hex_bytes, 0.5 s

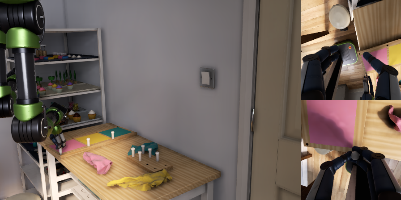R -483 541 1436, 5 96 27, 79 12 -60, 0, tips 0 -3 143, 12 11 146, -12 2 144. L -675 421 1627, 0 100 0, 96 0 29, 60, tips 0 39 145, 12 -38 146, -12 -37 146. Base. Camera 1383, -1 21 98, 100 3 0

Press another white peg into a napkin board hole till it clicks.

7FE804836800800800FFF800800800800800800800800800800800800800800800865800800800800800800800800800800800800
